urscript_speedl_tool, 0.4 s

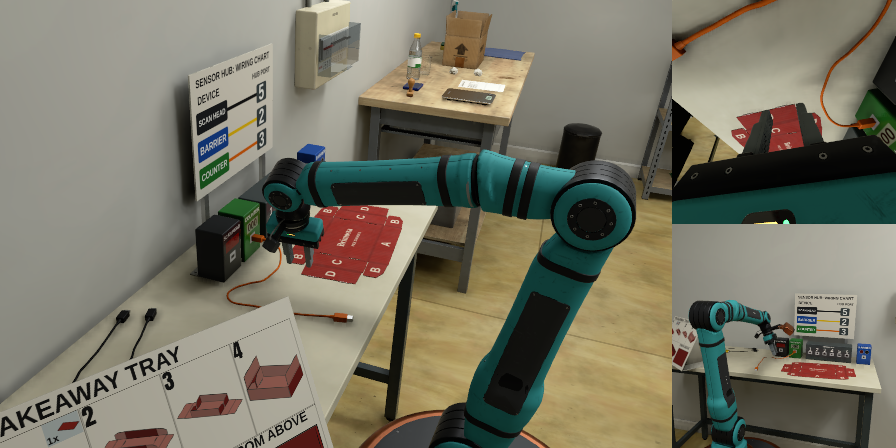R -48 689 1173, 10 94 34, -96 0 28, 34. Base. Camera 767, 2 45 89, 100 -5 0

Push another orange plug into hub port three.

speedl(in_tool([0.045, -0.062, -0.009, 0.25, 0.00, 0.67]), a=5)
rq_move(176)
set_base([0.000, 0.000, 0.000])
